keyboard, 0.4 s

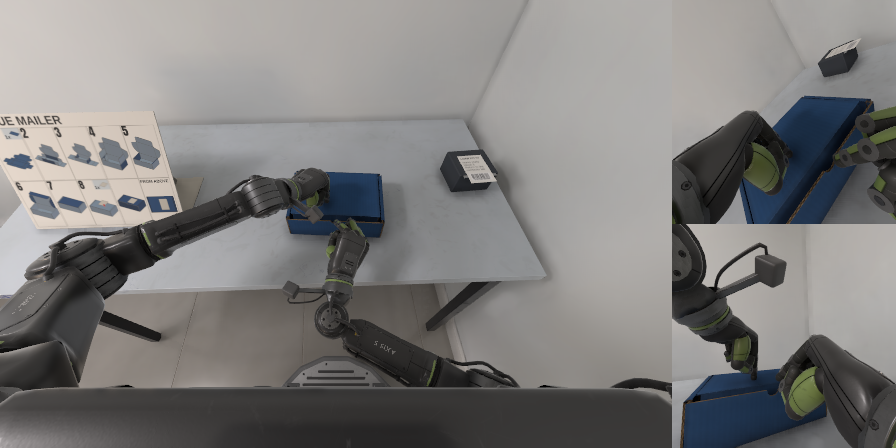R 3 513 355, -17 38 91, 54 -73 41, 0, tips 21 44 80, 17 48 125, 6 43 74, -10 40 66, -22 39 60. L -27 524 443, 25 94 23, -49 33 -81, 0, tips 21 -44 80, 17 -47 124, 6 -43 75, -10 -40 66, -23 -38 60. Base. Head 0 55. Camera 1418, 0 82 57, 100 0 0

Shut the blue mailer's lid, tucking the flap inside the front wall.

L> a1 f6 index -1 -1 1
